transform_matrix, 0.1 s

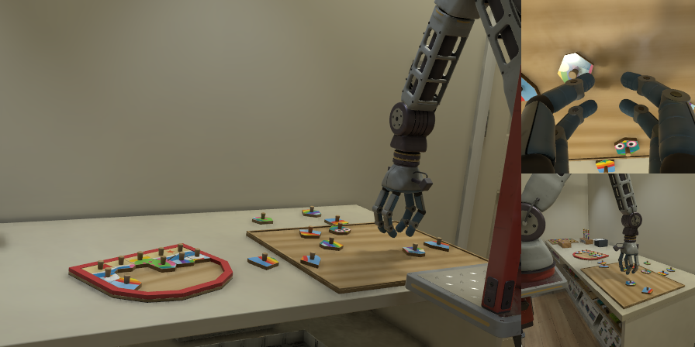R 707 -56 66, 0 1 -100, 5 100 1, 28, tips 18 -22 147, 18 22 146, -18 21 147, -18 -22 147. Camera -451 1001 478, 84 -50 -20, -49 -87 9
matrix: -0.999 0.047 -0.002 0.707 0.047 0.999 0.008 -0.056 0.003 0.008 -1.000 0.066; gripper: 0.028; thumb: 0.018 -0.022 0.147; index: 0.018 0.022 0.146; middle: -0.018 0.021 0.147; ring: -0.018 -0.022 0.147

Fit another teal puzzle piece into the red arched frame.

matrix: -1.000 0.012 -0.003 0.707 0.012 1.000 -0.001 -0.093 0.003 -0.001 -1.000 0.064; gripper: 0.029; thumb: 0.018 -0.023 0.147; middle: -0.018 0.022 0.147
